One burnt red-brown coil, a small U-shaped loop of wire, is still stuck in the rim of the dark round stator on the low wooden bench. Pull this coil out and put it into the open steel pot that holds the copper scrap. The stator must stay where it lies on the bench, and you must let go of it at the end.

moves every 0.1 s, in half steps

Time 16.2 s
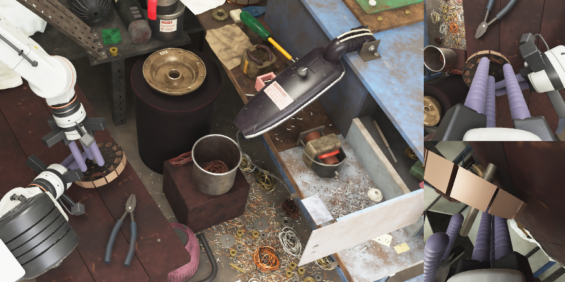C552 R447813481539531586500594466009e449717370 L455801465530593477429506430032e361680487

hold
hold
hold
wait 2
L504500503
hold
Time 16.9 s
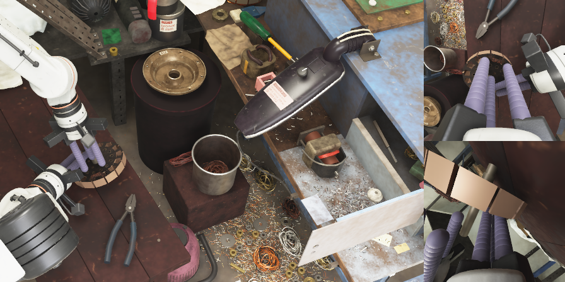C552 R447813481539531587500594466009e449717370 L456801465530593477429506430032e361681487

hold
hold
hold
hold
hold
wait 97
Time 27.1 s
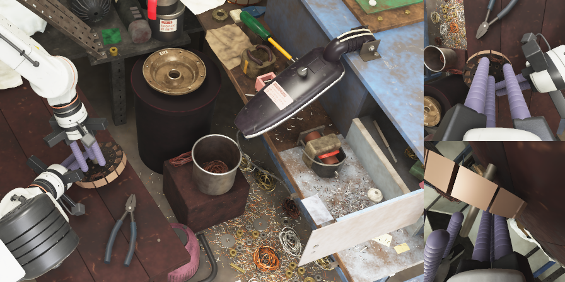C552 R447813481539531586500594466008e449717370 L456801465530593477429506430032e361681487

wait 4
L499504498502502499500
L499508498504504498500
L500516496508510494500
L499522494512514492500
L501524493510512493500
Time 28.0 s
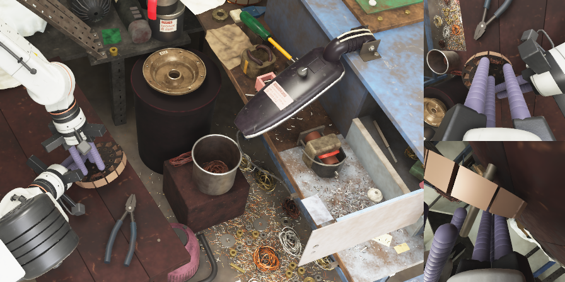C552 R447813481539531586500594466008e449717370 L456805464532593481425513435032e362680485

L502524495510510493500
L504524495
L507520496502502499500
L506512499
hold
